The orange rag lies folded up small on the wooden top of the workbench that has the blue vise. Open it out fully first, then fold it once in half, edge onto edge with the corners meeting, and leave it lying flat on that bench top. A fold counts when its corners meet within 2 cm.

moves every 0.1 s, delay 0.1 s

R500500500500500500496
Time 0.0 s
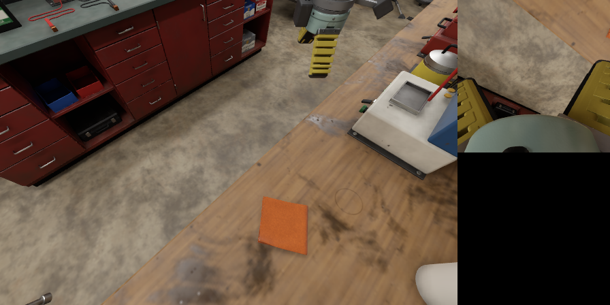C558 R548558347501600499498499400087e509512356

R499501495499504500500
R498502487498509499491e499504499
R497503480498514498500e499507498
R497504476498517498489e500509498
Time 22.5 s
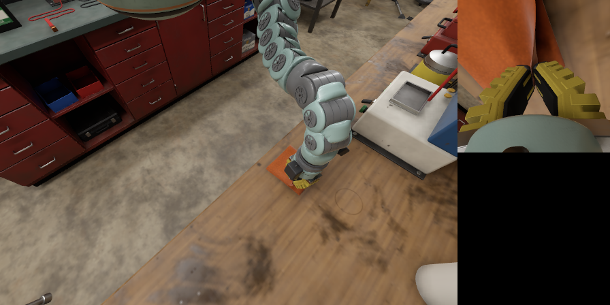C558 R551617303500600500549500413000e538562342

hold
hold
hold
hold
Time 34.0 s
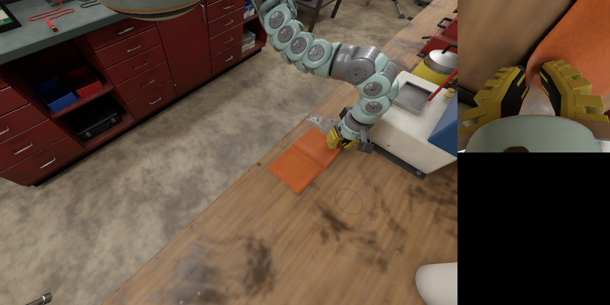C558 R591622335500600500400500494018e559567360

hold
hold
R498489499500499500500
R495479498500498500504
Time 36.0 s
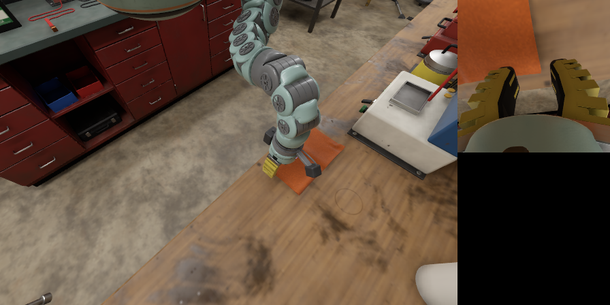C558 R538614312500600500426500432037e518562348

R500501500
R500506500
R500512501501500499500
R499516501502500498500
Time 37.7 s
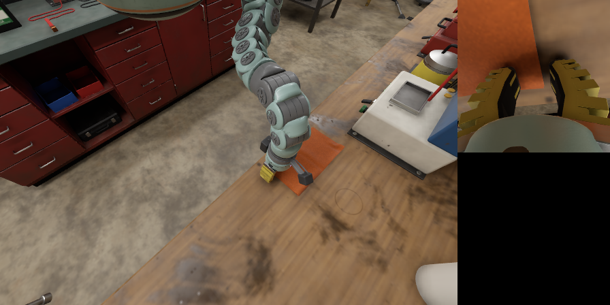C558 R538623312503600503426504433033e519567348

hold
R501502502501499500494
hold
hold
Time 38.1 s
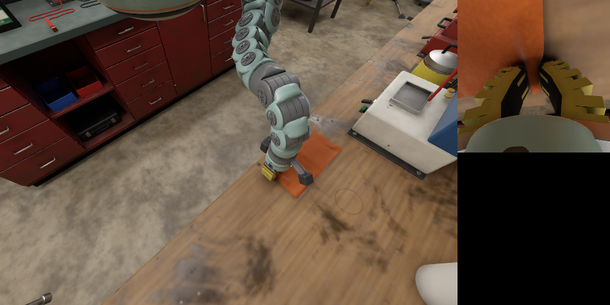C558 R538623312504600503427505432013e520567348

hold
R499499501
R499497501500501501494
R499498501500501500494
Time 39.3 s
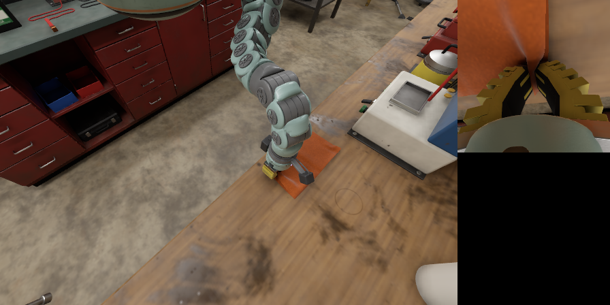C558 R538622312503600503426504432006e519568348

hold
hold
hold
hold
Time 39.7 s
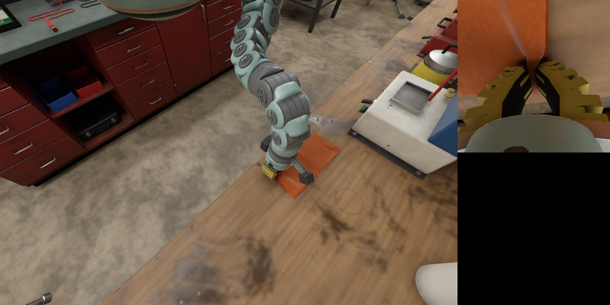C558 R538622312503600503426505432006e519568348

hold
hold
hold
hold
hold
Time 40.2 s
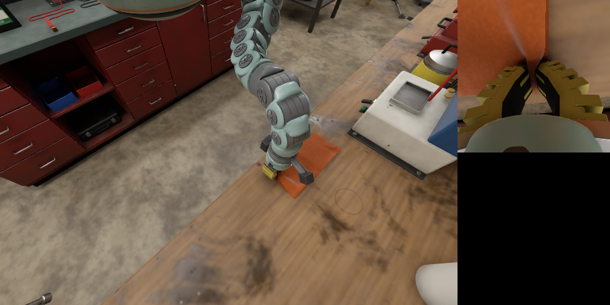C558 R538622312503600503426505432006e519568348

hold
hold
hold
hold
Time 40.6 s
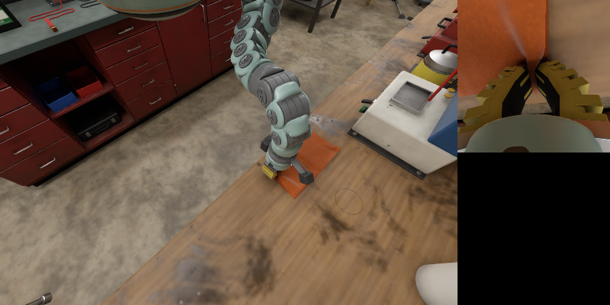C558 R538622312503600503426505432006e519568348

hold
hold
hold
hold
hold
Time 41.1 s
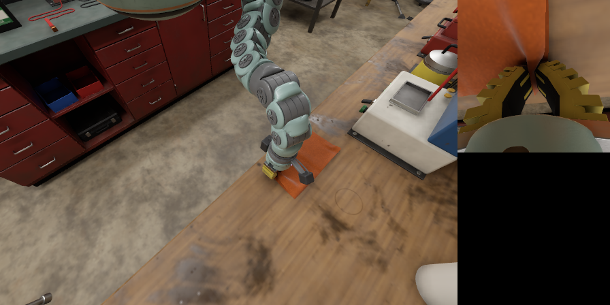C558 R538622312503600503426505432006e519568348

hold
hold
hold
hold
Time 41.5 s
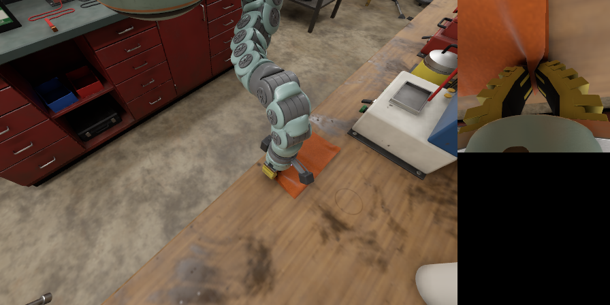C558 R538622312503600503426505432006e519568348

hold
hold
hold
hold
hold
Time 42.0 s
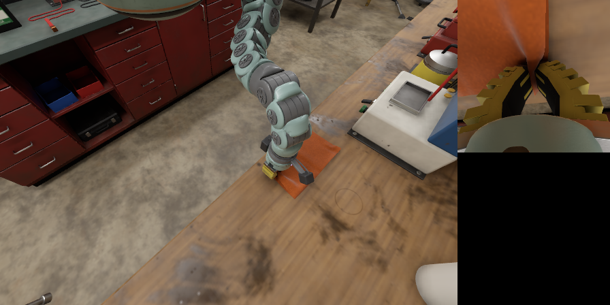C558 R538622312503600503426505432006e519568348

hold
hold
hold
hold
hold
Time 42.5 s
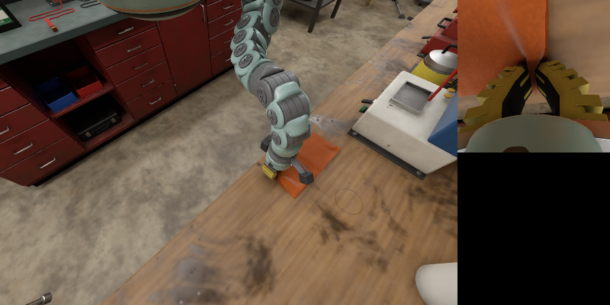C558 R538622312503600503426505432006e519568348

hold
hold
hold
hold
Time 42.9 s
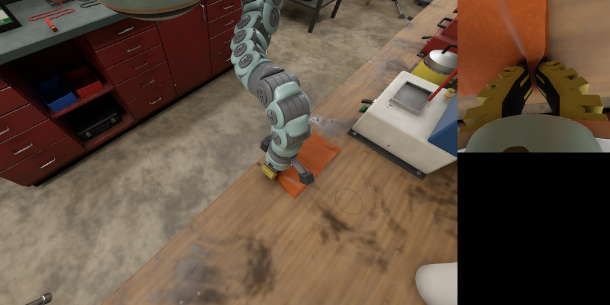C558 R538622312503600503426505432006e519568348

hold
hold
hold
hold
R501499500
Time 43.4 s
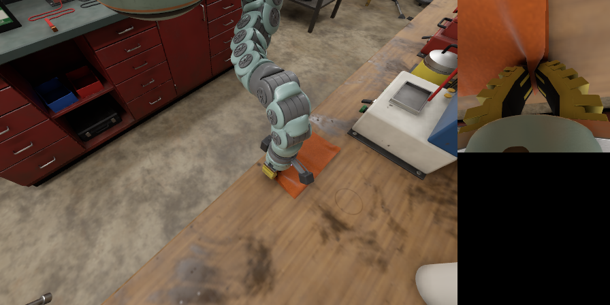C558 R538622312503600503426505432006e519568348

R504496502499503501500
R507492505498506502500
R508491506498507502500
R507492505499507502500
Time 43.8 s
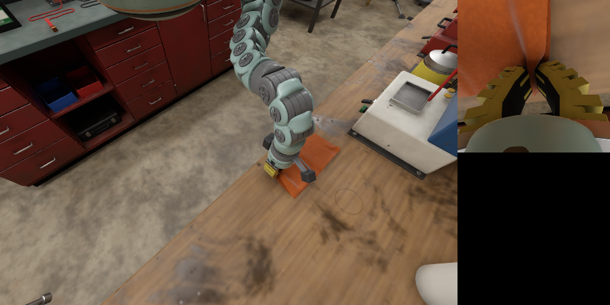C558 R539621313502600502424503435006e519567348

R504495503
Re501503499
R500499500499500500500
hold
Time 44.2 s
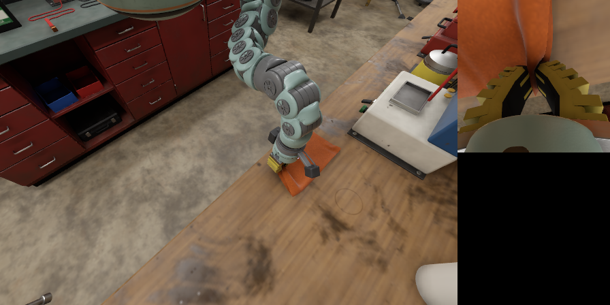C558 R541619315500600501420500440006e519567349

hold
R500500499
hold
hold
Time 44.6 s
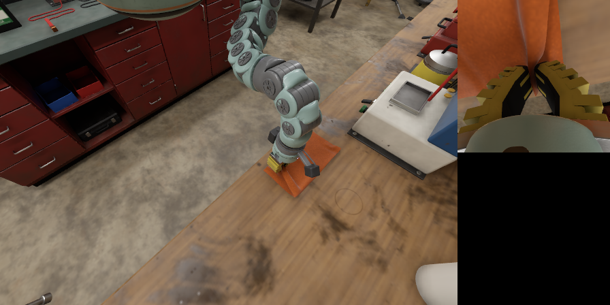C558 R541618315500600500420500440005e518567349

hold
R507499499500506500500
R515498498500513500500
R520498498500517500500
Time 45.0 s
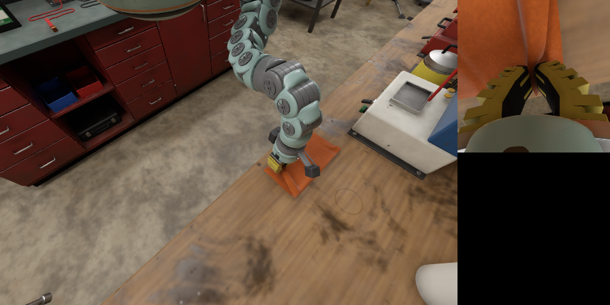C558 R542618315500600500418500443005e519567348

R519498498500518500500
R520498498500518500500
R521497497500518500500
R521497496500518500500
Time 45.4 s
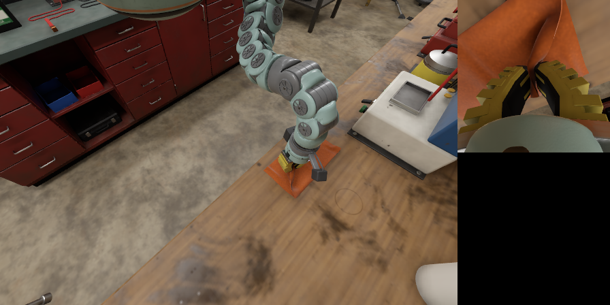C558 R550617314500600500406500465005e527566347

R519497496500518500500
R517498496499518500500
R516498495499518500500
R514499494500518500500
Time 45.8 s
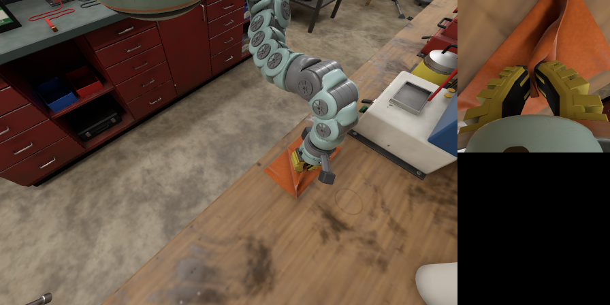C558 R559616312500600500400500491005e536565346

R514499493500518500500
R514499493500518500500
R514499493499517500500
R513499492499518500500
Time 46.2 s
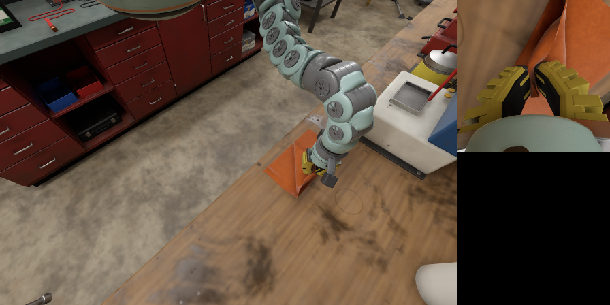C558 R564616310500600501402500517005e545562346

R511500491499518500500
R511499490498518499500
R510500489497517499500
R508500488498518498500
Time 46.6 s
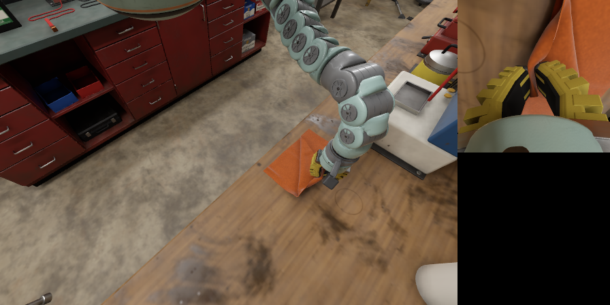C558 R570616306501600499409502542005e554557344

R508499486497518498500
R507500487497517498500
R507500490497515498500
R504500493498509499500
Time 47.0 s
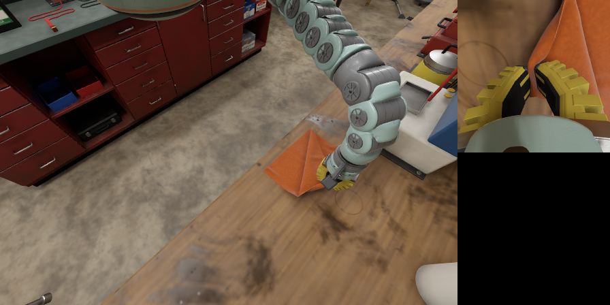C558 R573616301503600495423505563005e559552341

R502499497
hold
hold
hold
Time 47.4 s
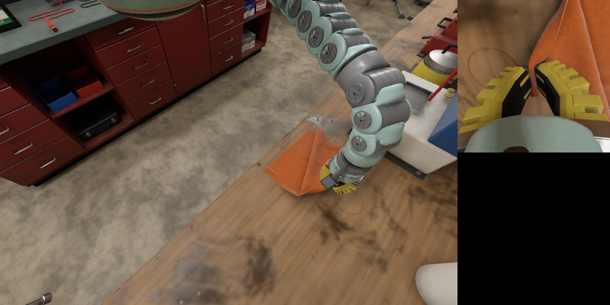C558 R574616299503600493428507569005e560550339

R501501495498506497500
R501502490495513495500
R500502486494516494500
R501501486494516494500
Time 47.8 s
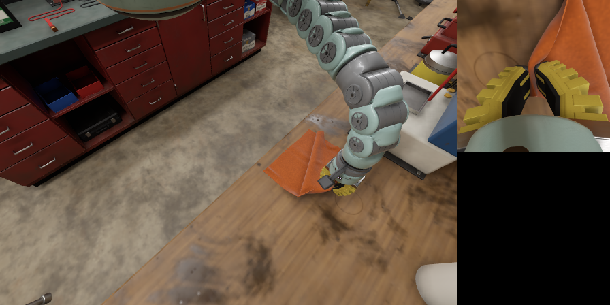C558 R574616297506599490435512575005e559550339

R501501486494516494500
R501502487494516494500
R501502487494516494500
R500502487494516494500
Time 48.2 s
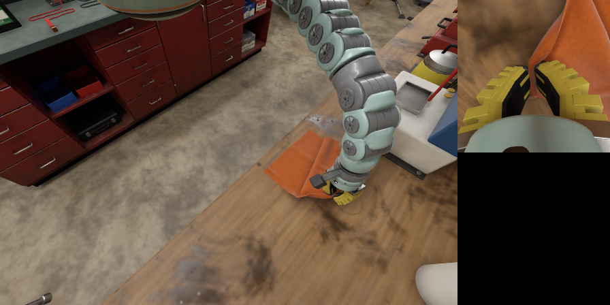C558 R575617291511597480455523587006e558550338

R499503487495515493500
R497504488496516493500
R496504488496516493500
R497503488496516493500
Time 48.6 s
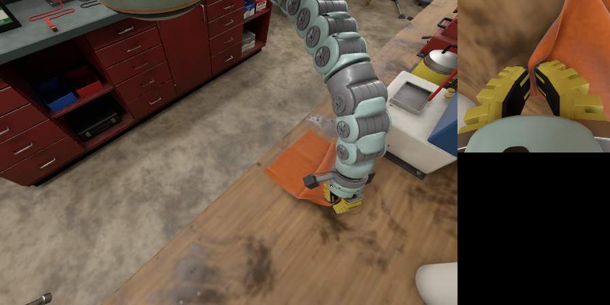C558 R574618286515594471479532592005e557551337

R494503487496516493500
R492502485495515492500
R491501486495513492500
R492500487496512494512
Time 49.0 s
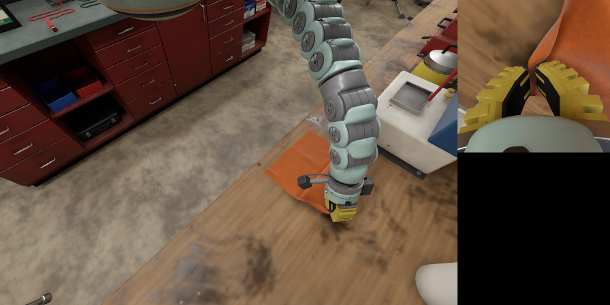C558 R572619281517591462504538592006e554553336

R495500492497508496500
hold
R499500500500500500500
R501499499
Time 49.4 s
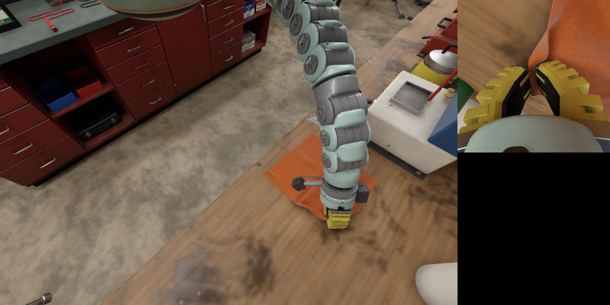C558 R570620277518588456517541590011e552554335

hold
R499500501500500500505
R499494500
R501488500500500500504
